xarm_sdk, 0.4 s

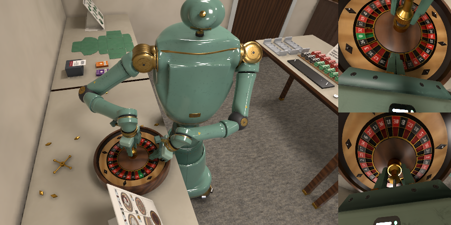R 293 -320 941, 0 0 -100, -92 39 0, 36. L 307 -229 893, -10 -66 -75, -99 15 0, 0. Base. Camera 913 -245 1754, -72 11 -68, 12 99 3
right.set_servo_cartesian([293.0, -320.1, 941.3, -179.7, 0.0, -112.7])
right.set_gripper_position(282)
left.set_servo_cartesian([306.6, -229.3, 893.5, -179.6, -41.5, -98.9])
left.set_gripper_position(2)
base.move(0.0, 0.0, 0.0)

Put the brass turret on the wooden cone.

right.set_servo_cartesian([293.4, -319.3, 937.9, -179.8, 0.0, -112.8])
right.set_gripper_position(204)
left.set_servo_cartesian([306.6, -229.2, 893.7, -179.6, -41.6, -99.0])
left.set_gripper_position(0)
